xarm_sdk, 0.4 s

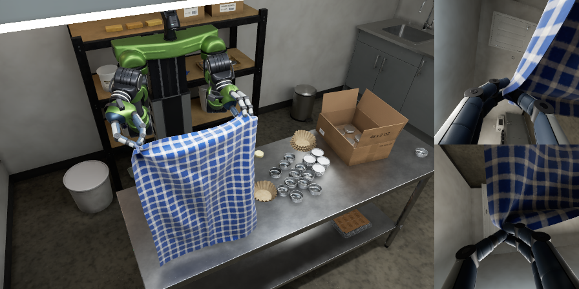R 837 -374 667, 90 12 -42, -14 99 0, 0, tips 0 -8 144, 12 3 146, -12 4 147. L 838 -12 665, 100 3 -5, -4 -14 -99, 0, tips 0 6 146, 12 -3 147, -12 -4 147. Camera 1586 -471 1241, -70 33 -63, 43 90 0
right.set_servo_cartesian([837.0, -374.0, 667.3, -179.7, 65.0, -171.8])
right.set_gripper_position(0)
right.move_thumb(0.0, -7.6, 143.8)
right.move_index(11.5, 3.2, 145.8)
right.move_middle(-11.5, 3.6, 146.5)
left.set_servo_cartesian([838.3, -12.3, 665.4, -92.7, -8.1, -88.0])
left.set_gripper_position(0)
left.move_thumb(0.0, 6.3, 145.9)
left.move_index(11.5, -3.0, 147.2)
left.move_middle(-11.5, -3.9, 147.5)

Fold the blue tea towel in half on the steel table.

right.set_servo_cartesian([836.9, -374.2, 667.3, -179.7, 65.0, -171.8])
right.move_thumb(0.0, 4.1, 138.4)
right.move_index(11.5, -6.3, 141.1)
right.move_middle(-11.5, -8.2, 140.8)
left.set_servo_cartesian([838.2, -12.3, 665.5, -92.7, -8.1, -88.0])
left.move_thumb(0.0, -12.3, 136.2)
left.move_index(11.5, 12.2, 139.7)
left.move_middle(-11.5, 12.1, 139.5)
